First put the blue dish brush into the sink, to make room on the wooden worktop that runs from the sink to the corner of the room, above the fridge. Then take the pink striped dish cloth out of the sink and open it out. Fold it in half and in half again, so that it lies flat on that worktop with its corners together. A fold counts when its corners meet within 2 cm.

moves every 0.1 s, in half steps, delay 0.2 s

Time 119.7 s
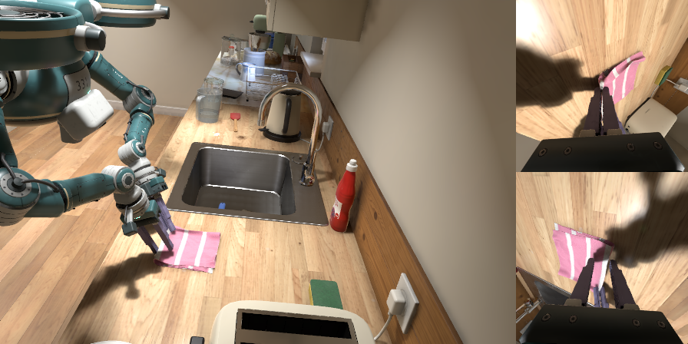C526 R458659449534592521406535501032e404594393 L459660469553574459581441499003e419596545

R496496482513498549500
R498494485514500547500
R497496489512500541500
R498496491509500529500
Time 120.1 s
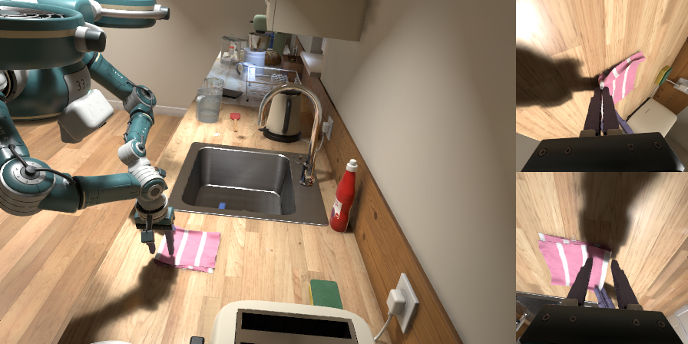C526 R458658446504596529400503502035e410589396 L459660469553574459581441499003e418596545

R499498496504500516500
hold
hold
R500502500500500500500
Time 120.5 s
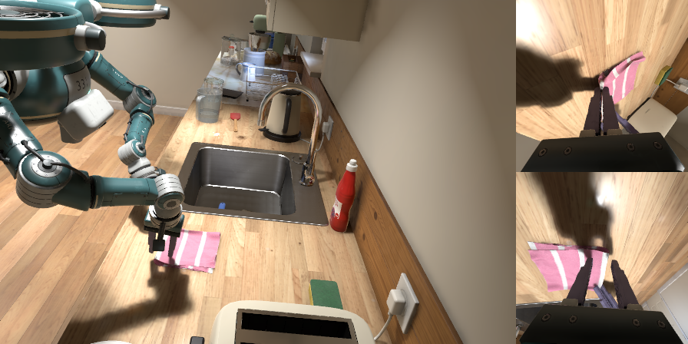C526 R457657444487593534401486501035e416588401 L459660469553574459581441499003e418596545

hold
R500500500
R499500498499500496500
R499502498497500489500
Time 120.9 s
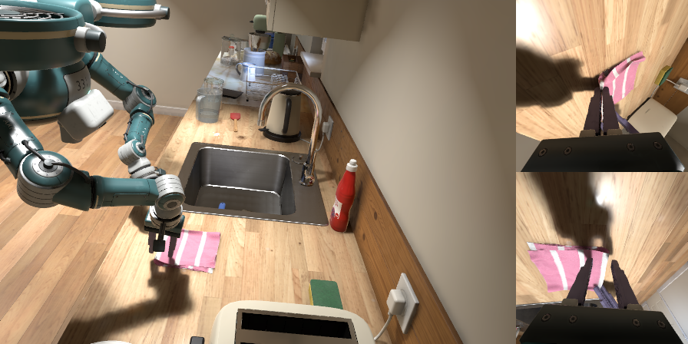C526 R457658444487593534401486501035e416588402 L459660469553574459581441499003e418596545

R495504495495500480495
R493504494494500469500
R490506491492500461491
R489506493491500458500
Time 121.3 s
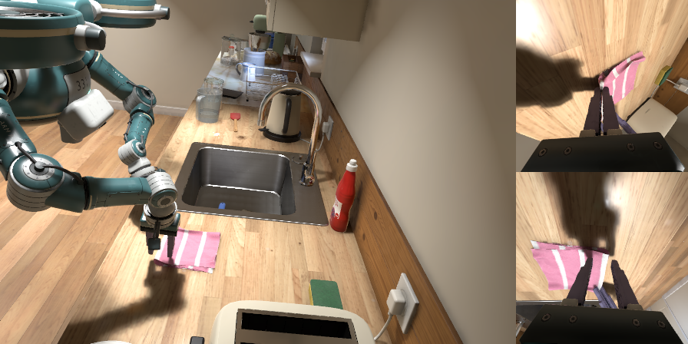C526 R457658443496595532400495502035e413588399 L459660469553574459581441499003e418596545

R493506496491500456496
R496506499493500457500
R496506499496502462500
R498506499497502472500
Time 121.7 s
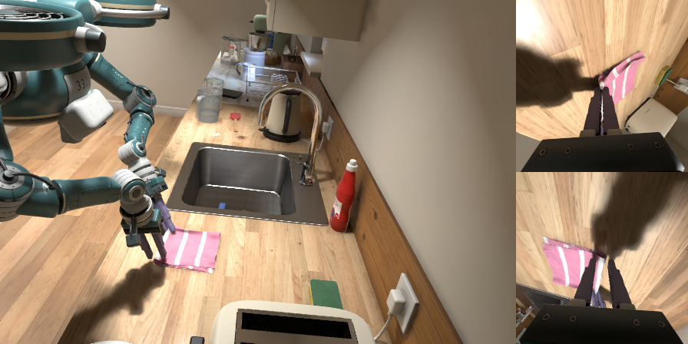C526 R455659442523594526403524501022e404589390 L459660469553574459581441499003e419596545

R500504500496500482500
R502502501498500491500
hold
hold
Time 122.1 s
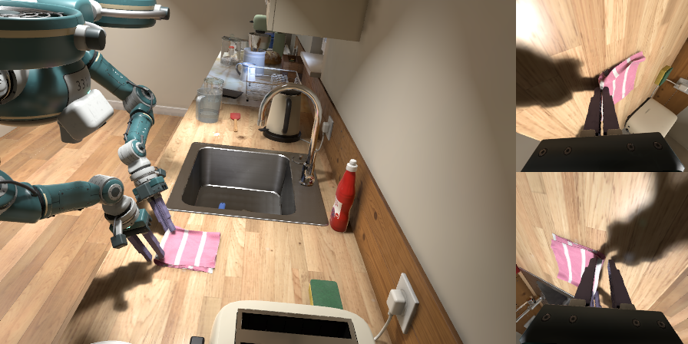C526 R455660442539589524408540501022e398591387 L459660469553574459581441499003e419596545

hold
R502500499498500506500
R504502499499500510503
R508502500500500515500
R508504500500500515500
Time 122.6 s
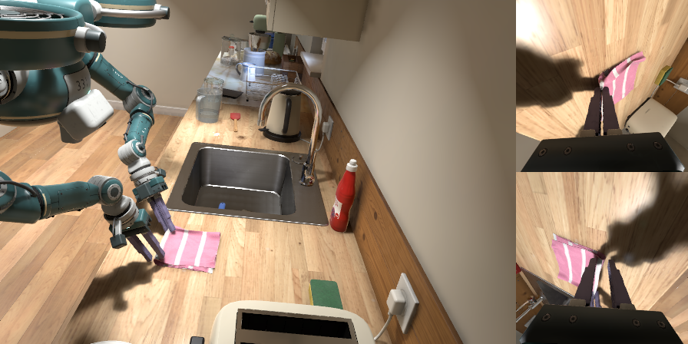C526 R455660442539589524408540501022e398591387 L459660469553574459581441499003e418596545

R508504500499500510500
R506504500
hold
hold
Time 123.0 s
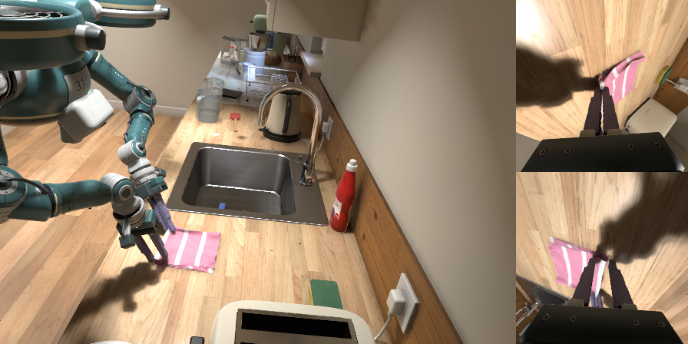C526 R457661442531592524405532501025e401591389 L459660469553574459581441499003e418596545

hold
R500500500500500500475
hold
hold
hold
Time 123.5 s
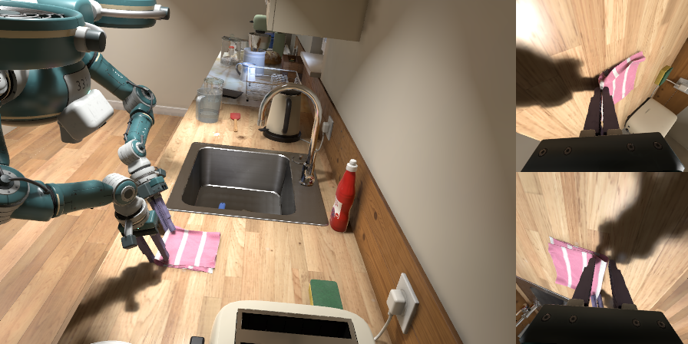C526 R457661442530592523405531501025e402591389 L459660469553574459581441499003e418596545

hold
hold
hold
hold
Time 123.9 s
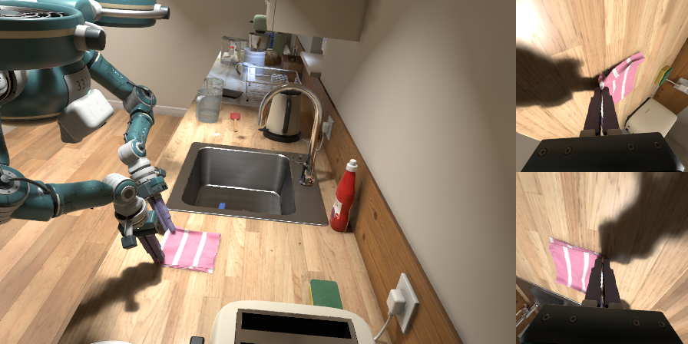C526 R457661442530592523405531501003e402591389 L459660469553574459581441499003e418596545

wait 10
R504494501501500498500 L502494501
R506486500502500494500 L504488499499498502500
R513476499501500490500 L508480500498498506500
R515470500500500485500 L511474499500500508500
R514472502499500487500e498488491 L512476501500500506500
R508480500501500490500 L508482500501500504500
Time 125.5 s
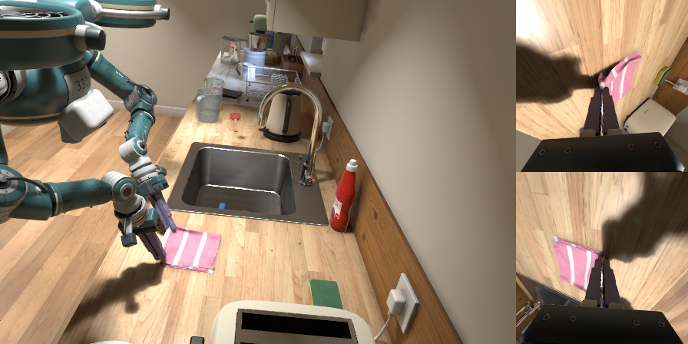C526 R458659442534591524406534501003e401590389 L459658469552575459582442500003e419595545

R504490499
L502496501
hold
hold
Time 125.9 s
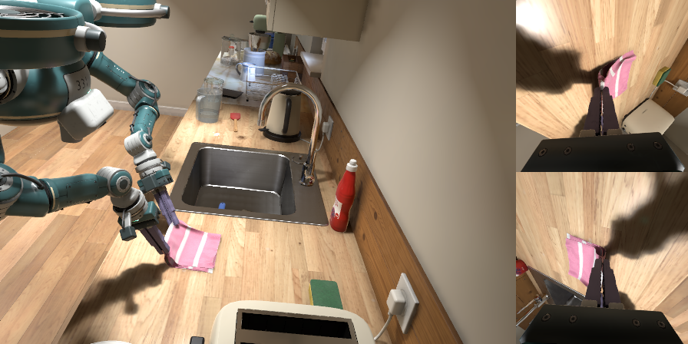C526 R460654442540589524409541501003e401588387 L461654469550577459584445499003e422591546

hold
R504492501 L502494499
R508484500501500498500 L506484500
R515468500499500496500 L513468499
R519454499499500496500 L516456500
R527442499500500494500 L525444499498502499500
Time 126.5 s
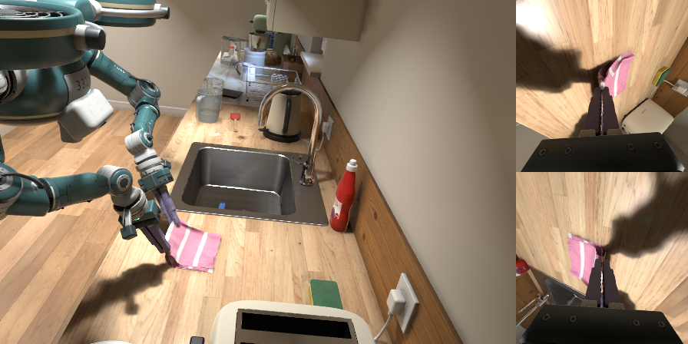C526 R461653442540588524409541501003e401588387 L462653469550577459584445499003e422590546

R535438499500500494500 L534438499501502498500
R546438500500500492500 L546436500
R556438501499500487500 L552438500501500498500
R562440500500500485500 L560442500499500498500
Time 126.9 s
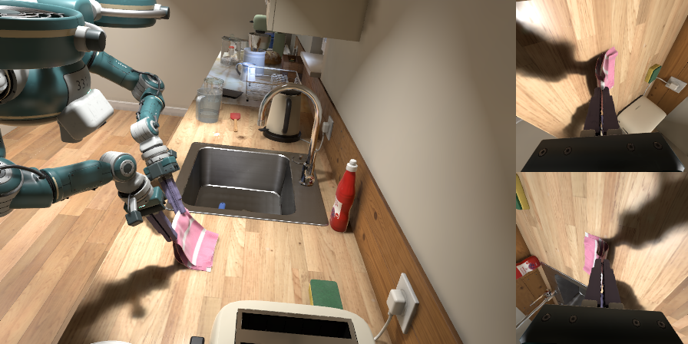C526 R466643442544587524410545501003e403585386 L466643469550576458584445499003e425585547

R564446501500500485500 L565446499e520456489
R569454498499500487500 L569454498499500496500e520458481
R573462499499500487500 L571462499e516466478
R573472499501500488500e533488524 L573472499e512478472
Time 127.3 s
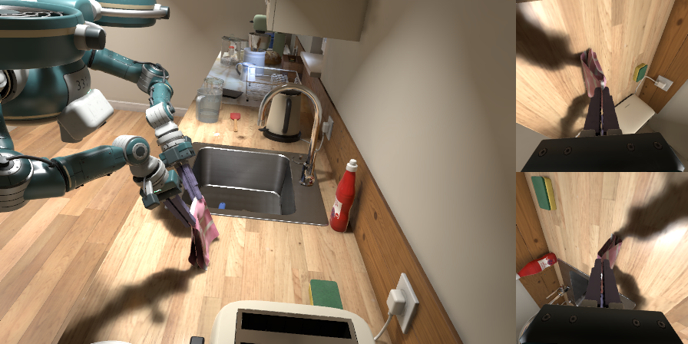C526 R477631442550583523414552501003e408582388 L477631469550576458583444499003e429577546

R573480499501500488500 L575480500501500498500
R573488499501500490500 L575486500
R573492499499500489500 L572492501499500496500
R568492500499502489500 L568492500
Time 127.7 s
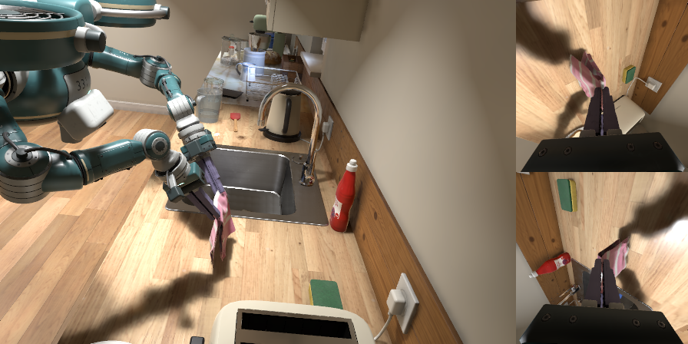C526 R491625442556579524419558501003e414580393 L491625469551575458582443499003e432571540

R561494498498502491500 L560494500
R544496499500500494500 L546496498501498498500
R529498500 L529500500
R513498499501500496500 L513502499
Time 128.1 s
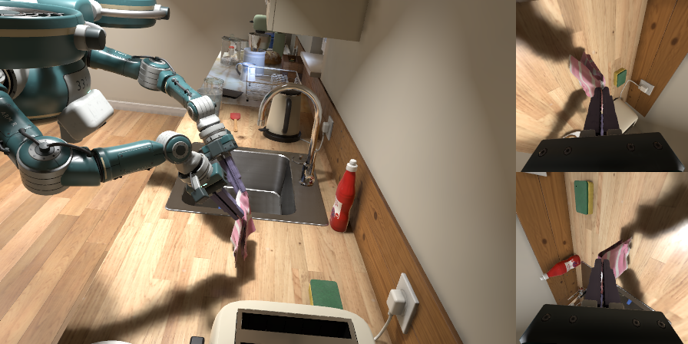C526 R504624442561576523422563501003e420580400 L504624468552574458581442499003e433570531

L506500502
hold
L500500500
hold
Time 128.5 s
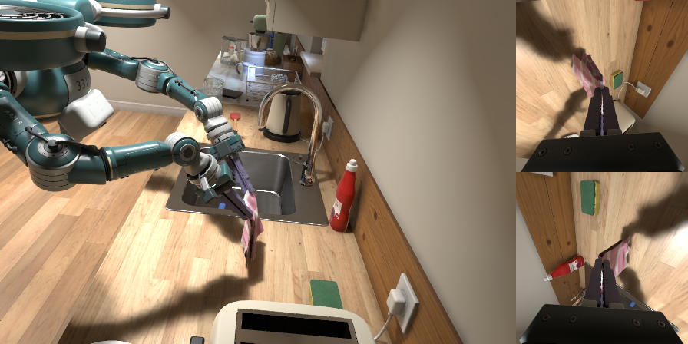C526 R508624442563574524423564501003e421580402 L508624468553574458581441499003e433571527

hold
hold
hold
hold
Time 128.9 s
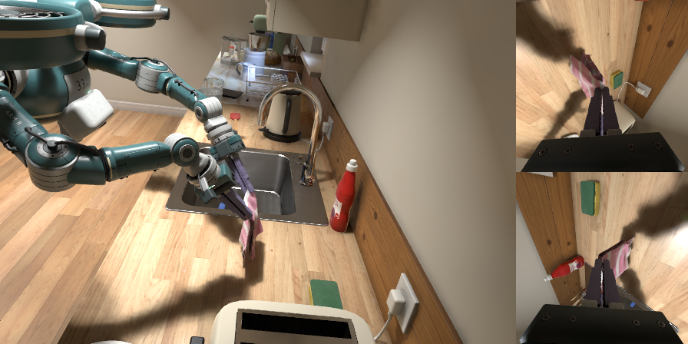C526 R508624442563574524424564501003e421580402 L508624468553574458581441499003e433571527

hold
hold
hold
hold
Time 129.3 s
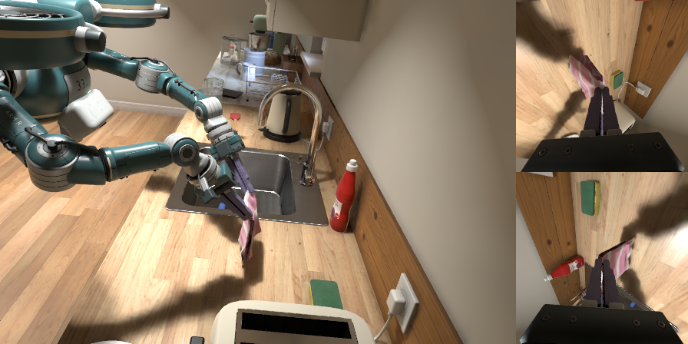C526 R508624442563574524424564501003e421580402 L508624468553574458581441499003e433571527

hold
hold
hold
hold
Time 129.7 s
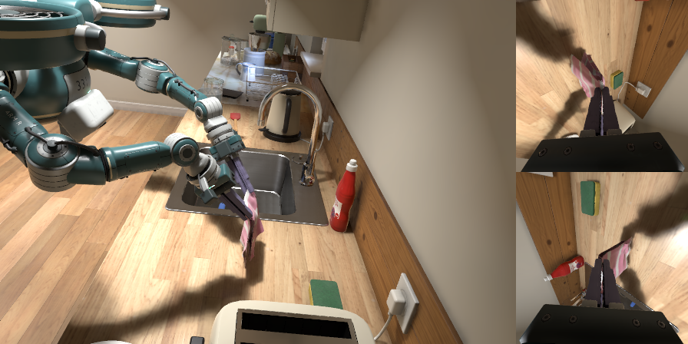C526 R508624442563574524424564501003e421580402 L508624468553574458581441499003e433571527

hold
hold
hold
hold
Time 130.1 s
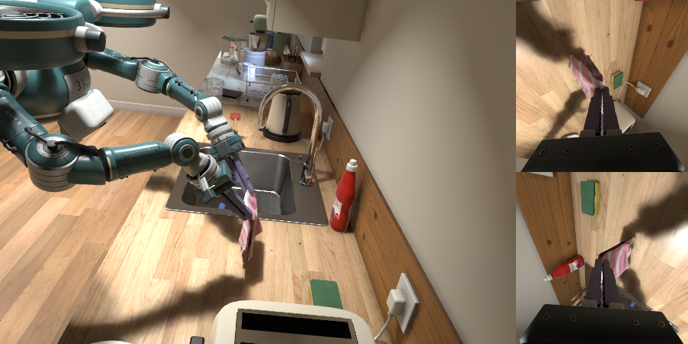C526 R508624442563574524424564501003e421580402 L508624468553574458581441499003e433571527

hold
hold
hold
hold
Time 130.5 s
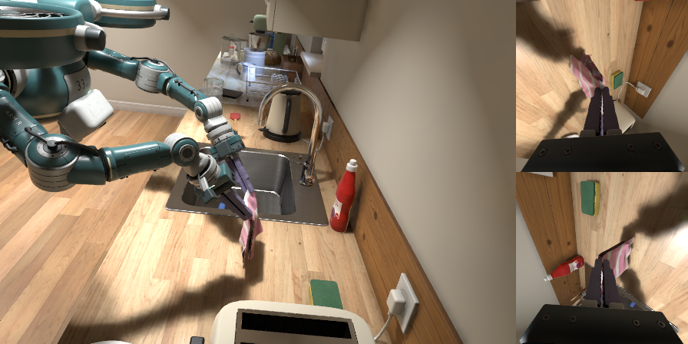C526 R508624442563574524424564501003e421580402 L508624468553574458581441499003e433571527

hold
R498506499 L498506501
R494514500 L492514500
R483524502499500502500 L481524501
R473532501 L471530498
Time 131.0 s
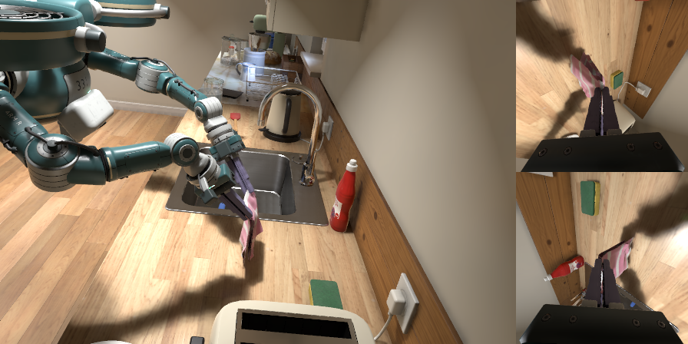C526 R508624442563574524424564501003e421580402 L508624468553574458581441499003e433571527

R459534499 L460534502502502501500
R448532500 L448532500
R442528501 L442528501
R439530502 L439528502
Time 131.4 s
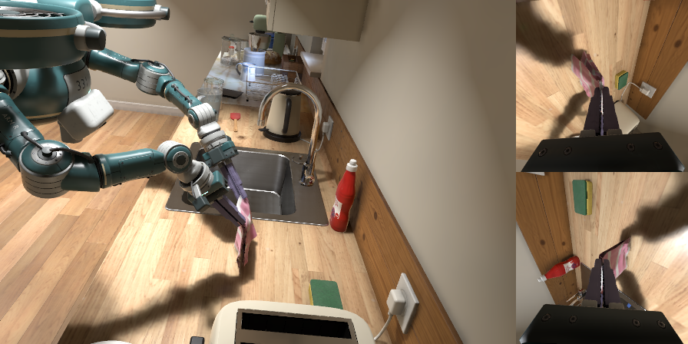C526 R503629442562575523423564501003e418583400 L503629468553574459581441499003e432573531

R436532499 L435534501e491518535
R435536501e462512471 L435538501e488522530
R435540501e463512475 L436542499e485528525
R439544502e464514482 L440544500e482534520
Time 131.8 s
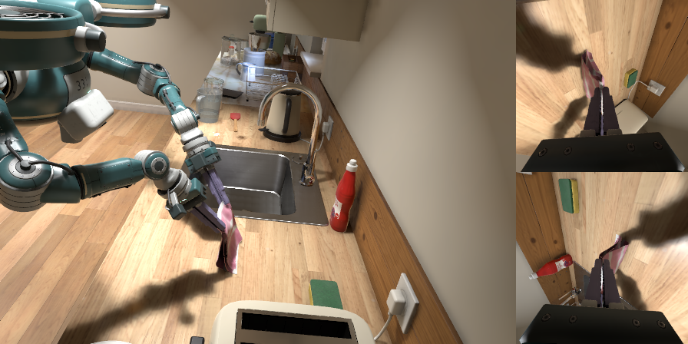C526 R491635442562575523423564501003e410586394 L492635469553574459581441498003e431577539

R442548501e462518486 L442546501e479538515
R444550501 L444548501e478538513
R444550501e458528495 L444550501e476538510
R444550501e451536499 L446550502e475538508
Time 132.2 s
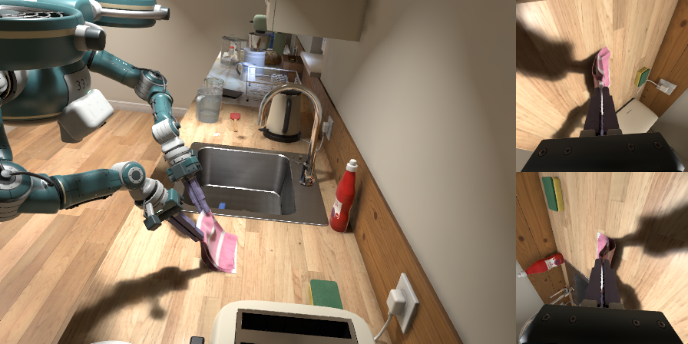C526 R479643442562575523423564501003e403589389 L480643469553574459581441498003e427583543

R448546500e449538503 L448546500e476536506
R456538502e445542510 L454538500e478532504
R462530504e425560531 L458532501e481528503
R462528504e406576555 L460530502e481524503
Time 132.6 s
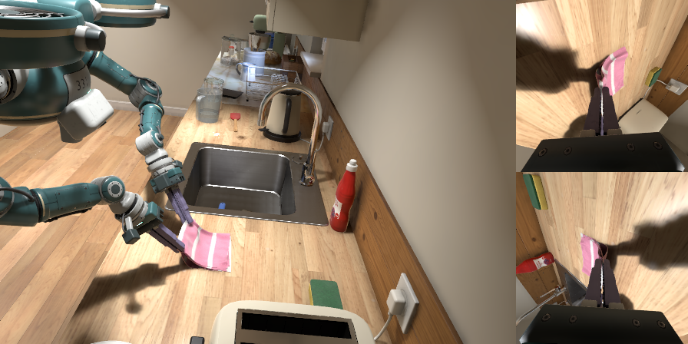C526 R468653442562575524423564501003e394595389 L469653469553574459581441498003e423590544

R468524497e411564559 L468524502e485518502
R477520494e437542547 L479516501e489514501
R489510493e468520526 L492506500e494506500
Re486508513 Le498502499
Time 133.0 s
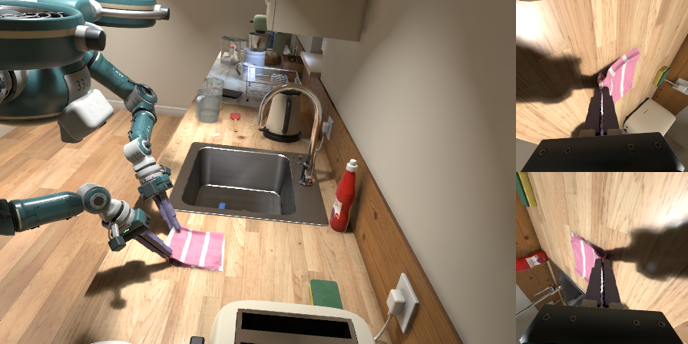C526 R461658443562575524423563501003e379607397 L461659469553574459581442498003e419595545

R500500500 L500500500
hold
hold
hold
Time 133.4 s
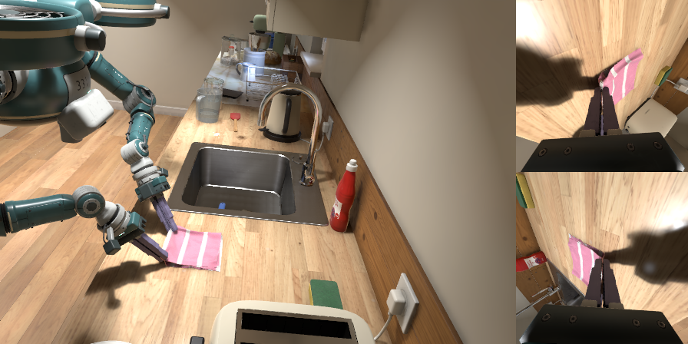C526 R460660442562575523423564500003e374610401 L460660469553574459581441498003e418596545

R499500498 L501500498
R497502497 L501502496
R495504495 L500504494
R494506492 L500504492
R492506490 L500504492
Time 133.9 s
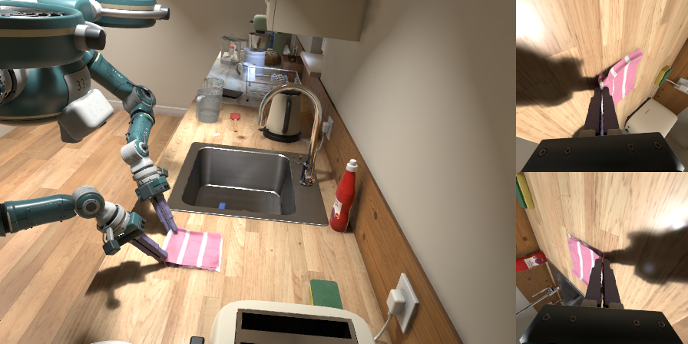C526 R459660442562575524423564501003e374610400 L460660469553574459581441498003e418596545

R492506492 L500504492
R495506495 L500504494
R497504495 L499502496
hold
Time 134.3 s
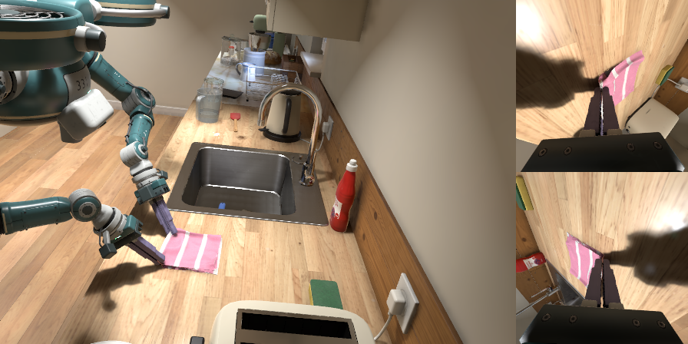C526 R458661440562575524423564501003e373609399 L460661467553574459581441498003e418596543

L501500498
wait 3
R500496500500502500514
R500490500
R500492500500500500500
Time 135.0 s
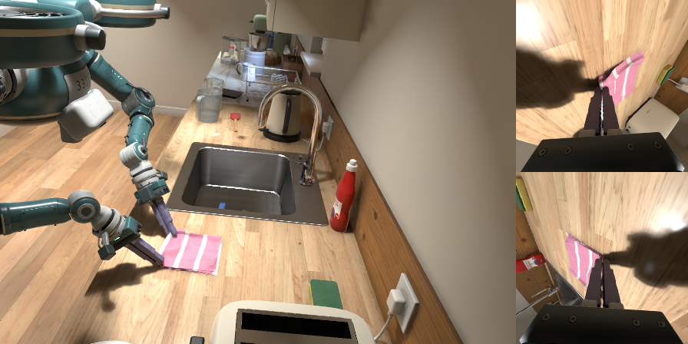C526 R458661440562575523423564501003e372609399 L460661467553574459581441498003e418597543

hold
R500500500
R500500500499500502503
R498498499500500508500
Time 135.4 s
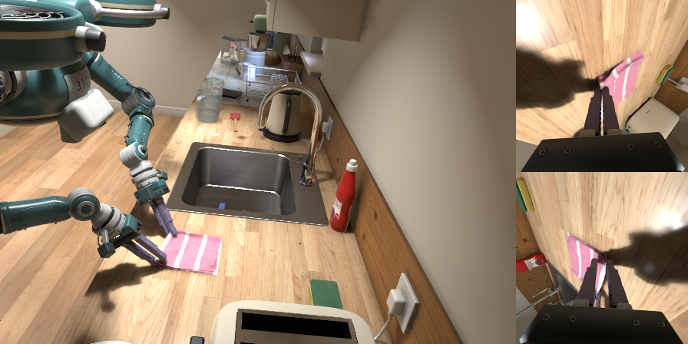C526 R458660440562575523423564501017e372609399 L460661467553574459581441498003e418597543

R498496501501500519505
R496496501500500531500
R496496501501500542503e569490498
R496496501499502548500
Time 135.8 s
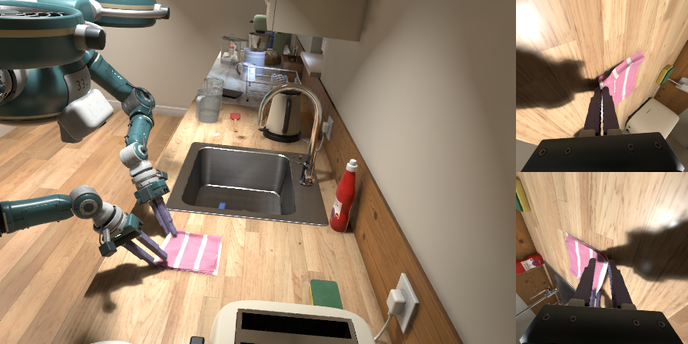C526 R458660440558578523420559501025e375608398 L460661467553574459581441498003e418597543

R496496499499502549500
R495496503496500551500
R496496501497500549500
R498494501497500541500
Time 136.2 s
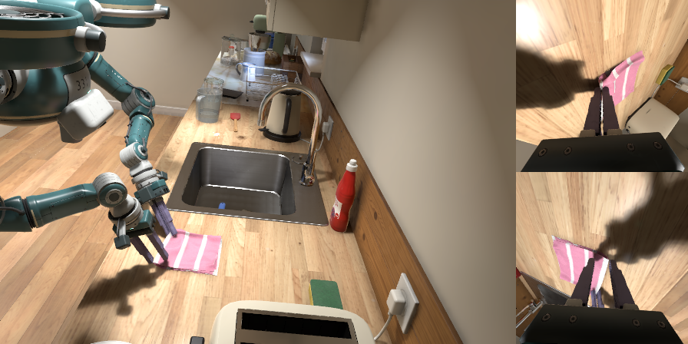C526 R457659440533592523406533502028e388607400 L460661467553574459581441498003e418597543

R498496501498500531503
R498498501498500516500
hold
hold
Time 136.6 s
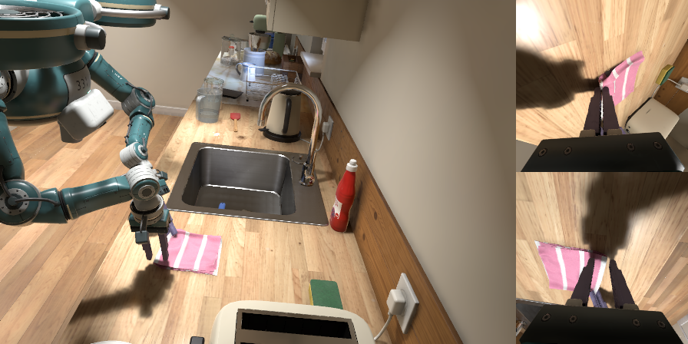C526 R456658440506598521400506502028e401604405 L460661467553574459581441498003e418597543

hold
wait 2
R504498501500502500500 L497500503
R506496502498504501497 L494500507500502500500
R511492507495506503500 L489500511500506500500
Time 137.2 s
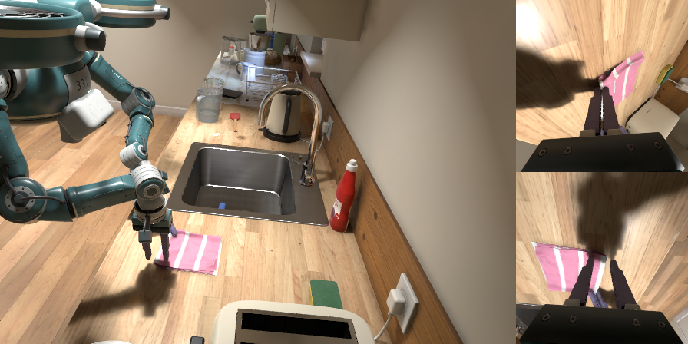C526 R456658440504598520400504502031e403604406 L460661467553574459581441498003e418597543

R516488511493508504500 L483500516500510500500
R520486512492510506500 L480500519500512500500
R522488512492512506500 L480502521500512500500
R522490512492514506500 L479502523500514500500
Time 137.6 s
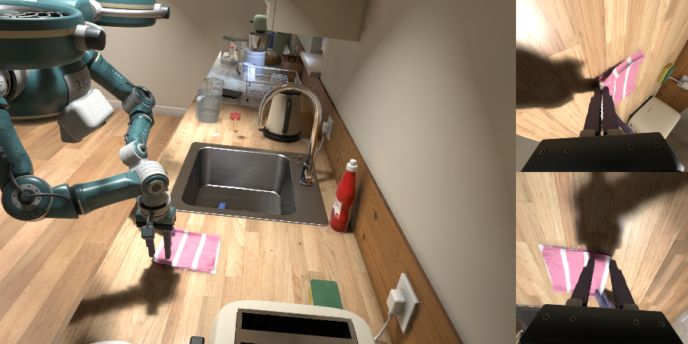C526 R458657441503598518400502505028e405603408 L458661469551574457581441495003e418596546

R521494514490514506500e531484523 L477500523500514500500
R519496514490512506500e531480523 L477498523500514500500
R522498512490512506500e531478525 L478500521500512500500
R522500512492512506500 L478500521500512500500
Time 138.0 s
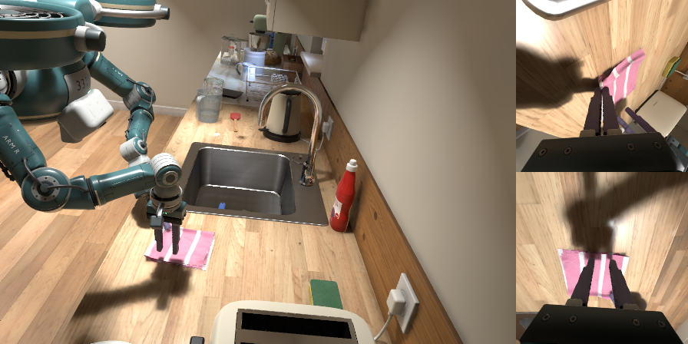C526 R462655444500599512401498514028e412600413 L454661473547574453580441488003e417595552

R522502510492514506500 L477502523500514500500
R520502512492512506500 L479500523500514500500
R518500511492510506500 L482500520500512500500
R514500508495508505500 L486500513500508500500
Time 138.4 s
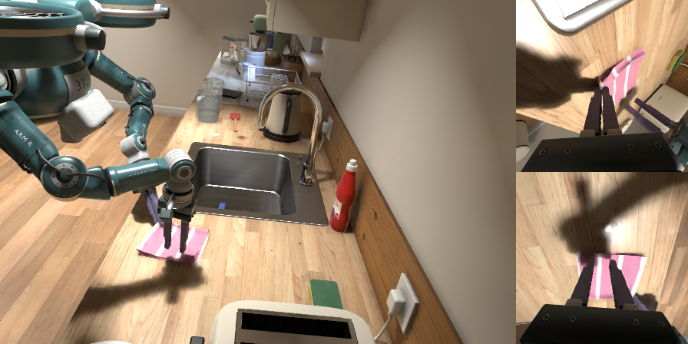C526 R466655446496600506403495522028e418596419 L450661477543574449579441481003e415592558

R509500505496506501500 L490500508500506500500
L495500505
hold
hold
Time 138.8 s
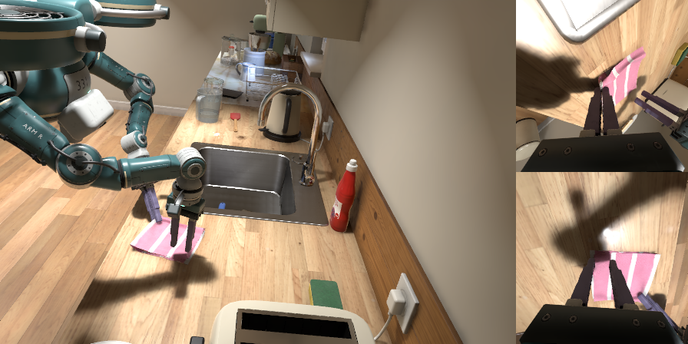C526 R469655447493600503404493528028e421593425 L447661480540574446577441477003e414591561

hold
R504504501500498500489
R508508502
R513512506500494500500
R515516506500492500500
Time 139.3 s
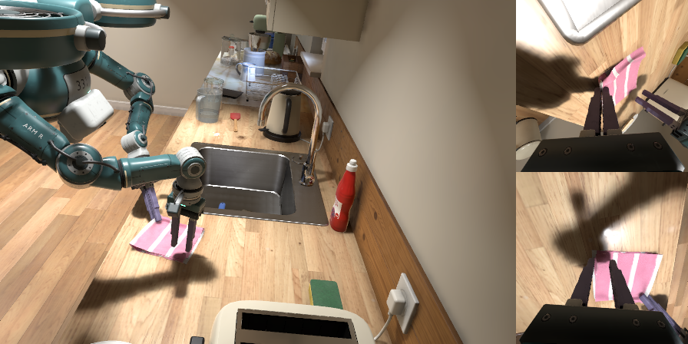C526 R469655448494600502404493528028e422593425 L447661481540574446577441476003e414590562

R511520505
R507520504500496500500
R504516501
R504510501
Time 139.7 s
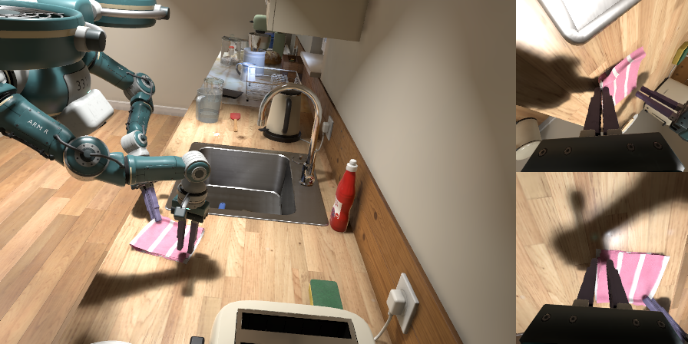C526 R471658449493600502403493525017e424590429 L447661481540574446577441476003e414590562

hold
hold
hold
R500498500499492498503
